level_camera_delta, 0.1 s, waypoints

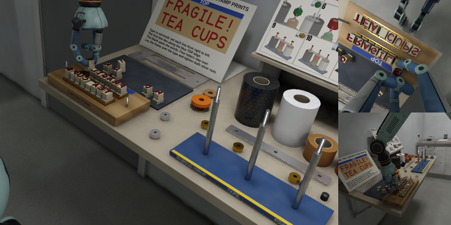R -166 509 982, 5 97 -24, -74 20 64, 27, tips 0 28 102, 15 7 147, -17 9 147. Base. Camera 589, 6 56 83, 99 -11 0

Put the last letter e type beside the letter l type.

R498501497499498501485t500500500i490499496m510499496 B499500500
